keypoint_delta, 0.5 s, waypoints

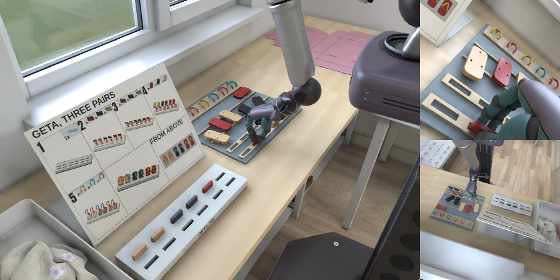R 147 670 877, -4 100 3, -80 -5 60, 3, tips 15 36 125, 25 54 126, 7 55 126, -10 40 59, -21 40 53. Base. Camera 703, 0 61 79, 100 0 0

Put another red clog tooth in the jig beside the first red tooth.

R488451479489499503496498497t501513496i498493498m499493497r500502498l500502498 B500500500
